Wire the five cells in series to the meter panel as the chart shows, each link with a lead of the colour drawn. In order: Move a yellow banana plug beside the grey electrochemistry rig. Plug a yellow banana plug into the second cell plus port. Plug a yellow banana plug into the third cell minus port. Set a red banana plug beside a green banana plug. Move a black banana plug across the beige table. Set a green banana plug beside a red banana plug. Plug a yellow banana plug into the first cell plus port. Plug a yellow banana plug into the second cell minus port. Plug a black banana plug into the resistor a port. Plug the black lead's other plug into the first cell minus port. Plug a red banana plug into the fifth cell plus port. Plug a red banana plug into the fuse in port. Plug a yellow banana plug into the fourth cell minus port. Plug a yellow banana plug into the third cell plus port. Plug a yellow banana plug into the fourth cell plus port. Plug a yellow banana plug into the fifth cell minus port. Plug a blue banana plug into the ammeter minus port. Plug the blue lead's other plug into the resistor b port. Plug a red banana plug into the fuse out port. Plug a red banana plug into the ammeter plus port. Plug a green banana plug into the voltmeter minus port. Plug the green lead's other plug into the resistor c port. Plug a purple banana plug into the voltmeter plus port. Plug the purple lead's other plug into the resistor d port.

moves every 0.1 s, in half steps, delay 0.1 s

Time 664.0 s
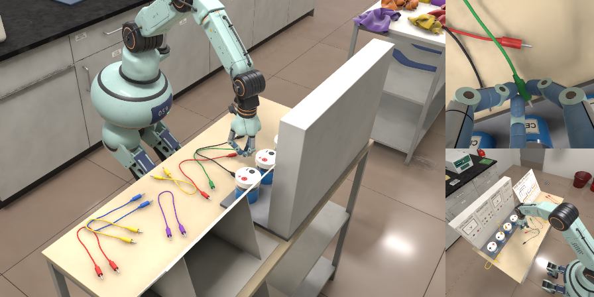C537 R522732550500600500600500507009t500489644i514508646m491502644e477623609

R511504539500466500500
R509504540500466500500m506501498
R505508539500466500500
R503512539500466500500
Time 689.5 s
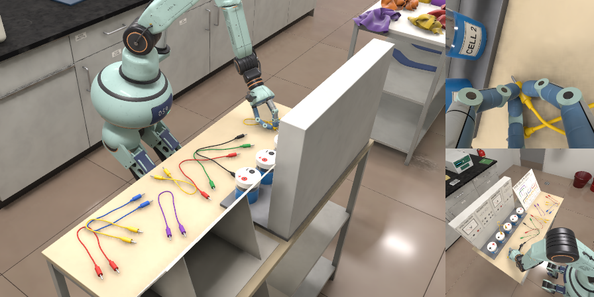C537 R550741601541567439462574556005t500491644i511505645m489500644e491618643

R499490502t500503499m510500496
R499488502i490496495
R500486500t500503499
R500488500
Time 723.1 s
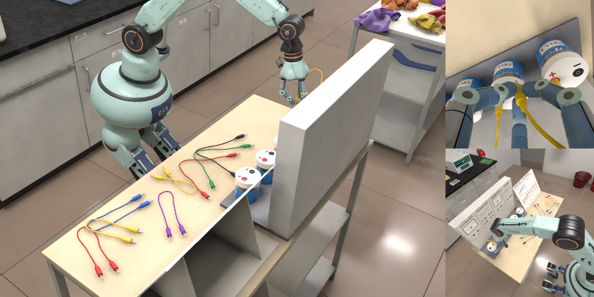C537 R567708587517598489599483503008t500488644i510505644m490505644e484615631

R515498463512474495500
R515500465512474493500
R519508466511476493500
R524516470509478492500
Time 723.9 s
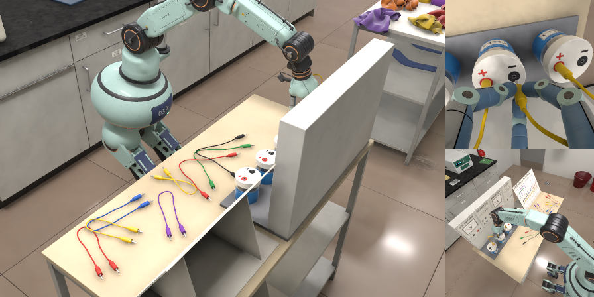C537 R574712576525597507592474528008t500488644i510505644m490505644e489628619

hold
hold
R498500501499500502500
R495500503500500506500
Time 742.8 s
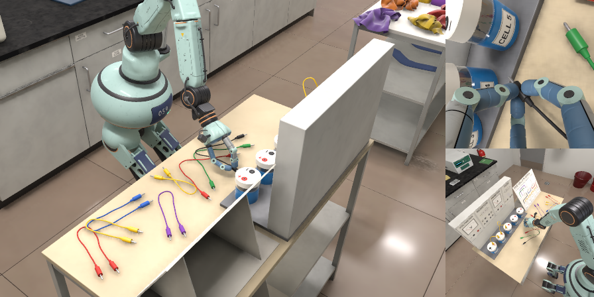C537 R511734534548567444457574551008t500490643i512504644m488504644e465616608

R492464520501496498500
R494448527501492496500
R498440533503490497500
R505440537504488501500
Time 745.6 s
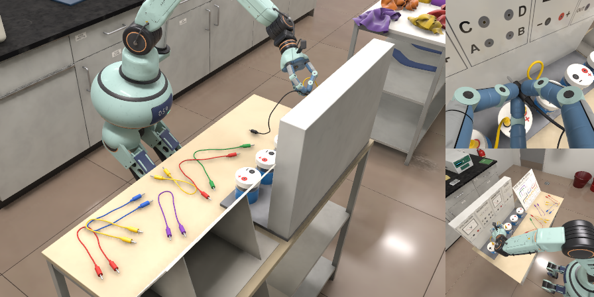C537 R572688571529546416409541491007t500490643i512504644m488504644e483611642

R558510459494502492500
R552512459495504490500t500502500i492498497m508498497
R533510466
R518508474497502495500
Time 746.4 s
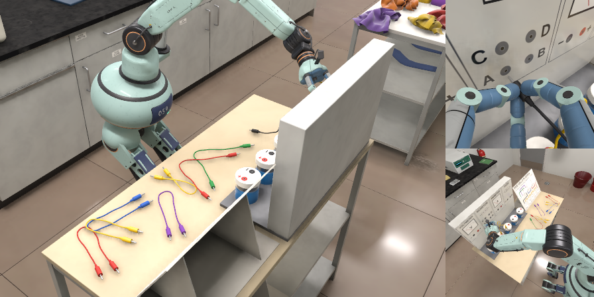C537 R583691561529541414412546492006t500492643i511504645m488503644e493621637

hold
hold
hold
R502500499
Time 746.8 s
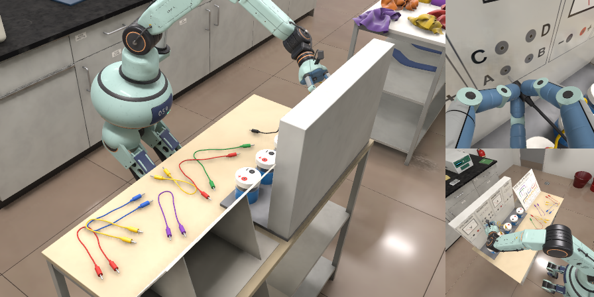C537 R583691561529541414412546492006t500492643i511504645m488503644e493621637

R504502495499500498500
R507502492
R507502490
R506502494500502500500
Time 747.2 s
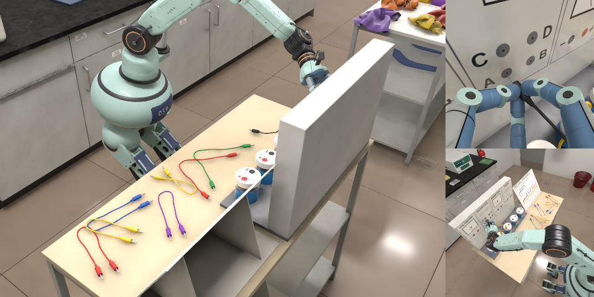C537 R584691559530540413412547492006t500492643i511504645m488503644e494622636

R503502497
hold
hold
hold
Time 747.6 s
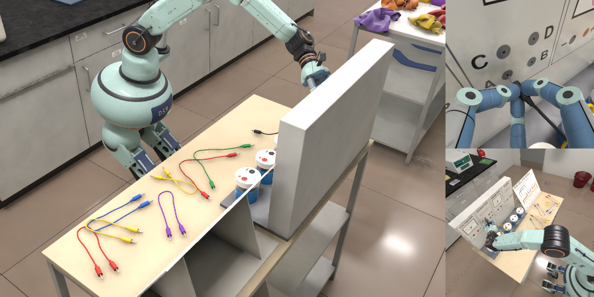C537 R585691559529540413412547493006t500492643i511504645m488503644e494623636

hold
hold
R502500499
R506500495
R506500494
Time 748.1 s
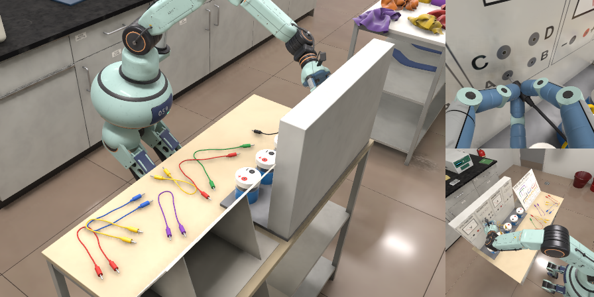C537 R585691559529540413412547493006t500492643i511504645m488503644e495624636

R506500495
R506500495t500501500
hold
R504502495i491497496
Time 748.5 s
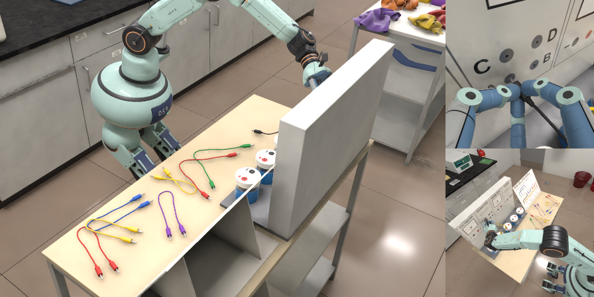C537 R586691558529540413412547493005t500492643i511504645m488504644e495624636

R506500495
R500500500
Rm509497496
hold
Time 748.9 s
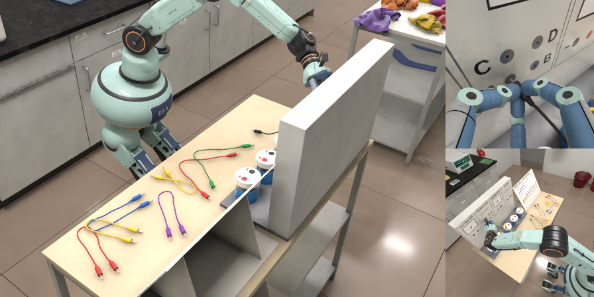C537 R586691558529540413412547493005t500492643i511504645m488504644e495624636

hold
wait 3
R501502498
R503502497
hold
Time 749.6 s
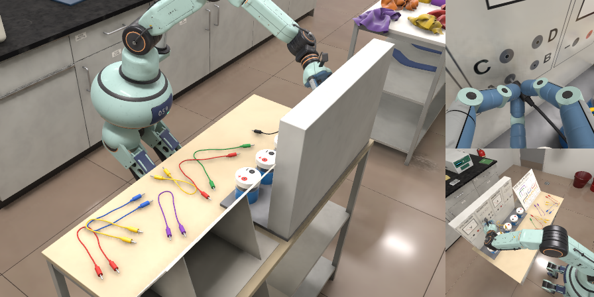C537 R586691558529540413412547493005t500492643i511504645m488503645e495625636

R505502497
R506502495
R506500494
R506500494
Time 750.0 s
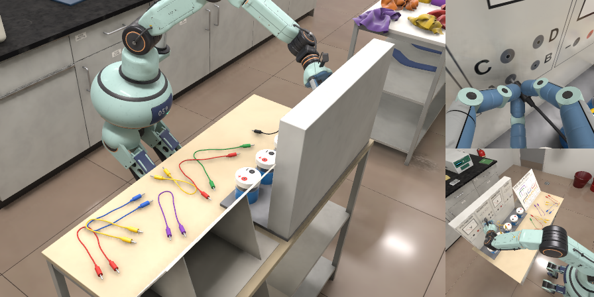C537 R587691557529540413412547493005t500493643i511504645m488504645e496625635

R506502494
R506502494
R509500492
R509500492
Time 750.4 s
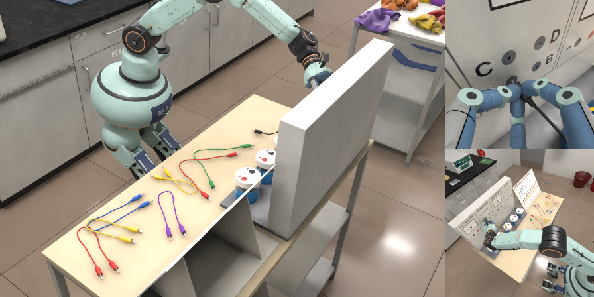C537 R588691557529540413412547493004t500493643i511504645m489504644e496626635

R507500492
R501502498i491497496
R500502500
Ri490498496
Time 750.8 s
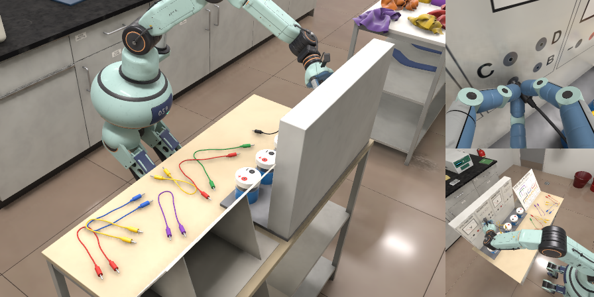C537 R588691557529540413412547493004t500492643i511503645m489503645e496626635

Rm509499497
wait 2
R499502498498498499500
R496502499497494497500i493499497m507499497
R494502500496490493500i497500499m502500499
R493502502494486492500t500499500i501501500m499501500
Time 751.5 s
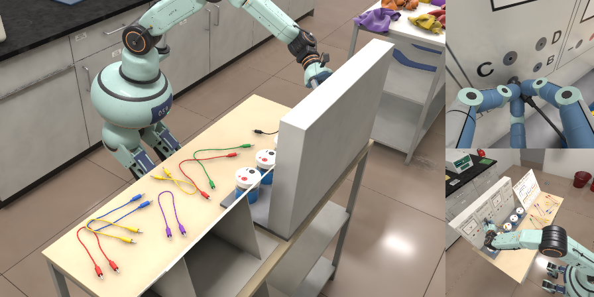C537 R587691557532538413413548489005t500492643i511503645m489503645e494624635

R493504502494484492500t500497500i503502500m497502500
R493504502493482489500t500495500i504504500m496504500
R494504498493482488500i503503500m497503500
R495504496493482489500
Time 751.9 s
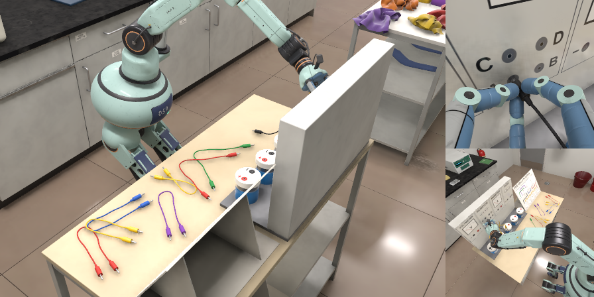C537 R586691558545531416419554477012t500488643i515504645m486505645e491621634

R497504495493484489500t500498501i501502501m499502501
R497506497493484489500t500496502i501503501m499503501
R497506497494488492500t500495502i501503501m499503501
R499504498495492494500t500495502i501503501m499503501
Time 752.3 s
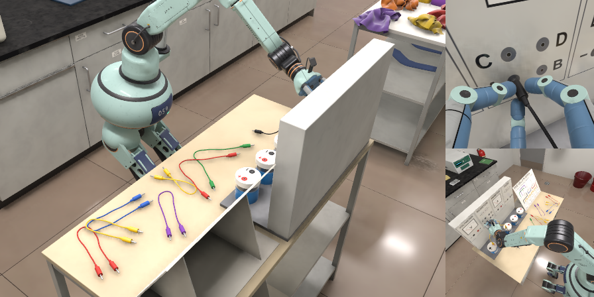C537 R586692557557524421427558465017t500485645i516507646m484507646e490620632

Rm499502501
R500500500500498500500t500498501
hold
hold
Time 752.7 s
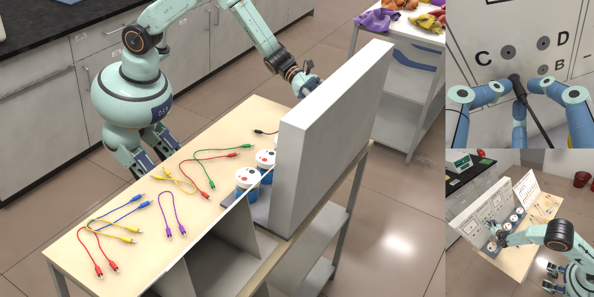C537 R586692557559522422428559462022t500481646i517509646m483509646e489620631

R501500496i499500500m501500500
R504500495t500504499i494497498m506497498
R503498497t500504500i497498500m503498500
R503498497t500505498i494496497m507496497
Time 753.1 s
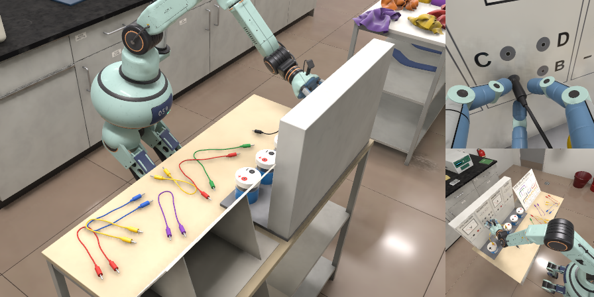C537 R586692556559522422428559462018t500482646i514508646m486508646e490621631

R501498498t500503501i498499501m502499501
R501498498t500504498i494497497m506497497
Rt500510495i488493493m512493493
Rt500513493i484491489m517490489
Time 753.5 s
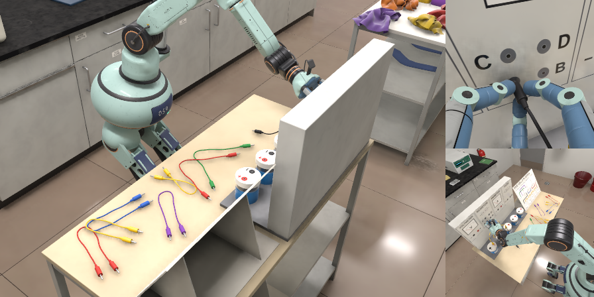C537 R587692556559522422428559462011t500486646i511506645m489507646e490620631

Rt500512494i485491491
Ri486492491m515491490
hold
hold
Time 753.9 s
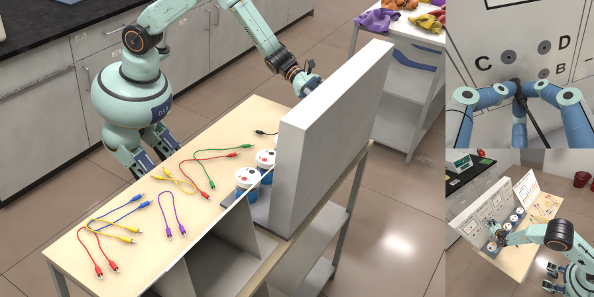C537 R587692556559522422428559462008t500487645i510505644m490506645e490621631

Rm515492491
R501500498
R502500499
R503500497t500512494i485492491m516491490
Rt500514492i482491488m518489487
R506502495t500516491i480489486m520488485
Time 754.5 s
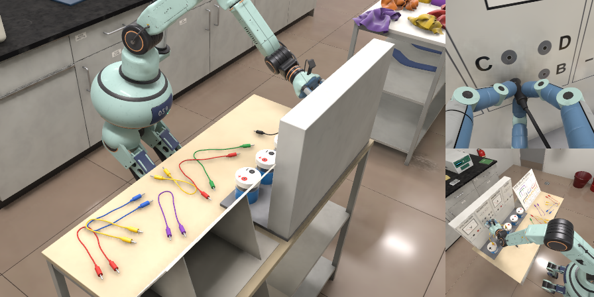C537 R587692556559522422428559462008t500487645i510505644m490506645e490621631

R506502494t500517490i479488485m521487484
R508502494t500516491
R509502492
R511500493
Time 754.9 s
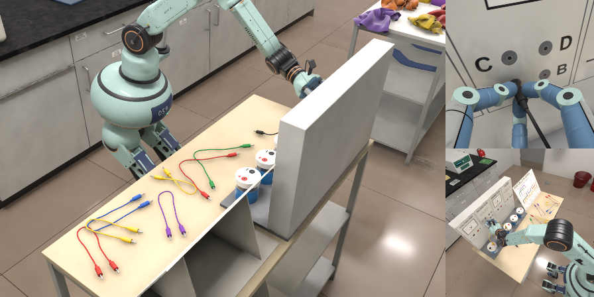C537 R587692555559522422429559462007t500488644i510506644m490506644e490621631

R511500491
R511502491
R511502491
R511502493
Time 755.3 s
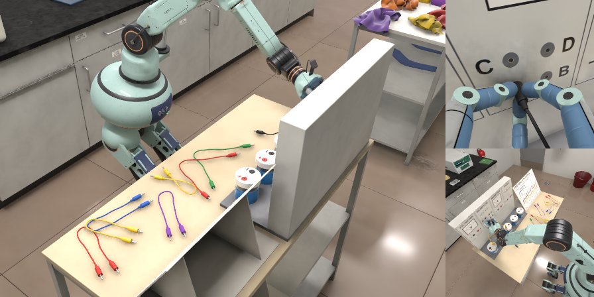C537 R588692555559522422428559462007t500488644i510506644m490506644e491622630

R511500491
hold
hold
hold
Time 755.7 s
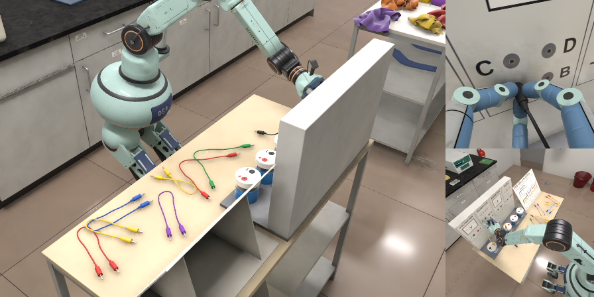C537 R589692555559522422428559462007t500489644i509506644m490507644e491622630

R508500494
R505500497
R502500499
R502500501
hold
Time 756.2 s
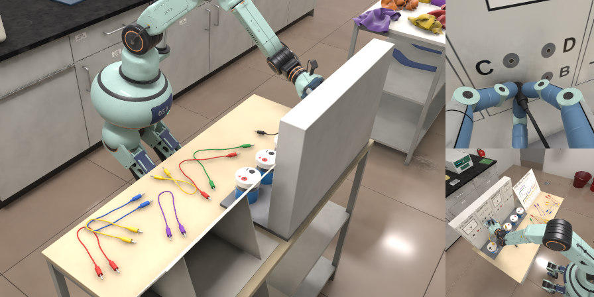C537 R588692555559522422428559462007t500488644i510506644m490506644e491622631

hold
hold
R500500500
hold
R499500502t500513493i482490488m519488487
Rt500509496i486493492m515491491
hold
R499500502
R499500502t500510495
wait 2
Rt500512493i483491489m518489488
Rt500514492i481490487m520488486
Rt500516491i478488485m522487484
hold
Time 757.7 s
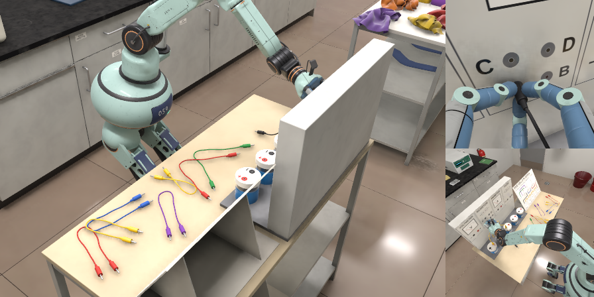C537 R588692555559522422428559462007t500488645i510506644m490506645e490622631

hold
Rt500508496i489494493m512493493
Rt500500499i500501500m501500500
Rt500498500i502501500m498501500
R499500502t500496500i503502500m497502500
Rt500494501i506503500m494503500
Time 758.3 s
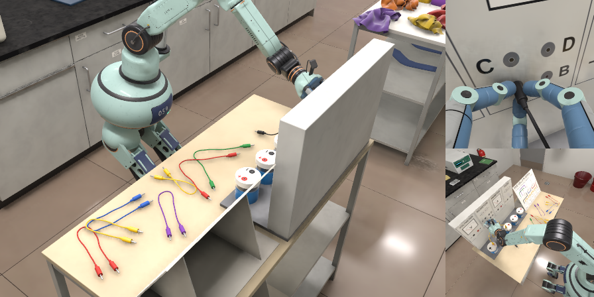C537 R588692555559522422428559462013t500485645i512507645m488507645e490621631

Rt500493501i507504501m493504501
Rt500495501
Rt500495501m497502501
Rt500496502
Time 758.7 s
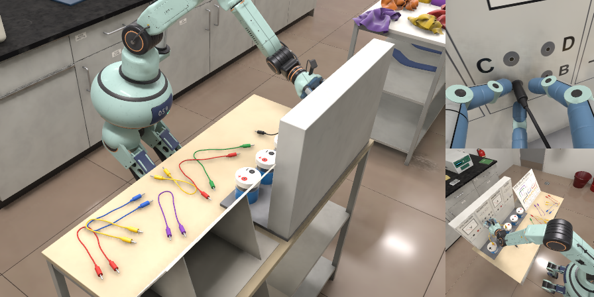C537 R588692555559522422428559462026t500480645i519511646m481511646e490621631

Rt500495502
hold
Rt500494502
hold
R500498500t500496502i500500501
R499498504
R497496511
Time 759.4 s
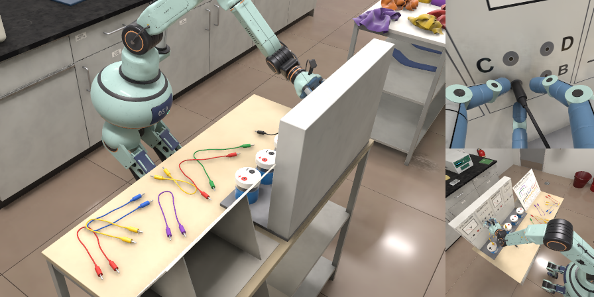C537 R588691556559522422428559462028t500478647i519511647m481511646e490621631

R492492519
R486490527t500501500
R481490534
R481488534t500502499
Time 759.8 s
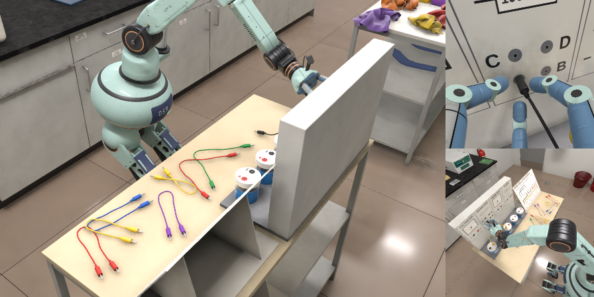C537 R585689561559522422429559462029t500477647i519511647m481511646e488617634

R481488530499498502500
R479480529502498501500
R475466534509500497500
R473468534517504493500
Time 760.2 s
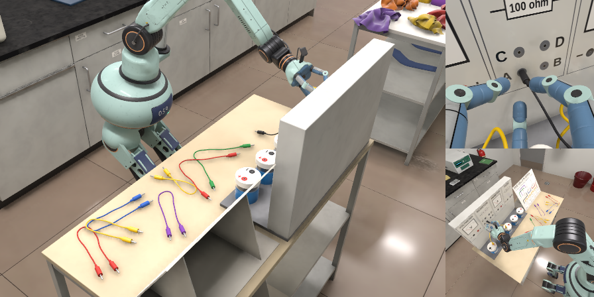C537 R580685568560523424429560463028t500478646i519511647m481511646e482611638

R473484527526508491500
R479498521530512490500t500502499i496498498m503498499
R482498518533514489500t500505498i492496496m507496497
R485494516531514487500t500501500i497498499m502499499
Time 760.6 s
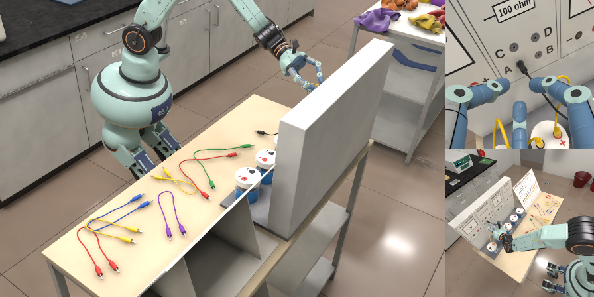C537 R575683574556534425432571482022t500480646i516509645m483510646e476606641

R485494514532514485500t500503499i496497498m504498498
R486496512530514484500t500505498i494496497m506496497
R486498512530516484500t500499501i504502502m497501502
R483498514530518484500t500497502
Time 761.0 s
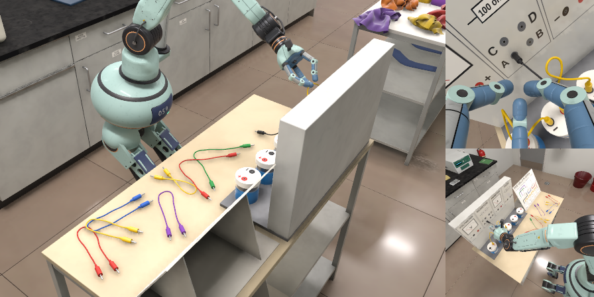C537 R572682577553545428442581507012t500484644i511506643m488507643e471603643

R484500512527518485500
R484500512526518483500i503502501
R484502512526520483500
R482504511526522485500
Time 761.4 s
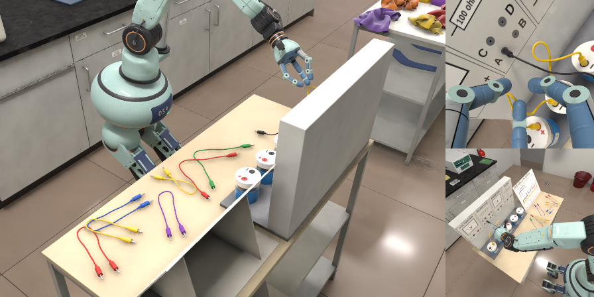C537 R568683579550552430455584530024t500480647i518510646m482510647e468601644

R484504512526522485500
R484506512524522484500
R482508511524524484500
R480508511524524484500
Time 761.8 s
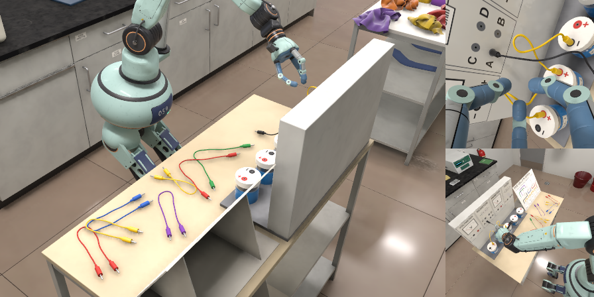C537 R564684582545559433472581552024t500480647i518510646m482510647e466600645

R481510509524524484500
R483510507521524486500
R486512506521524486500
R486512506522524484500
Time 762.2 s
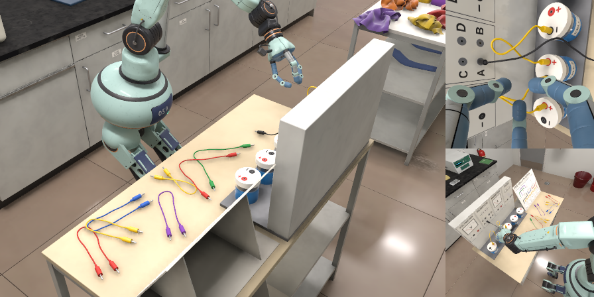C537 R560686584540565435493573568024t500480647i518510646m482510647e465599646

R486512506522524484500
R485512508521526486500
R485514508521526486500
R488512507521526486500
